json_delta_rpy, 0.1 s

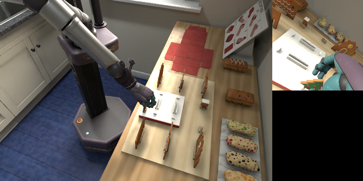R 522 73 934, 5 5 -100, 83 55 7, 29, tips 15 25 124, 24 69 125, 6 69 125, -10 41 62, -22 40 57. Base. Camera 930 -264 1612, -55 38 -74, 58 81 -1

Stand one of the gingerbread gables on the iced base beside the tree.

{"arm": {"position": {"x": 0.1, "y": 0.0, "z": 8.0}, "ring": {"ring_x": 0.0, "ring_y": -0.3, "ring_z": 1.0}}}
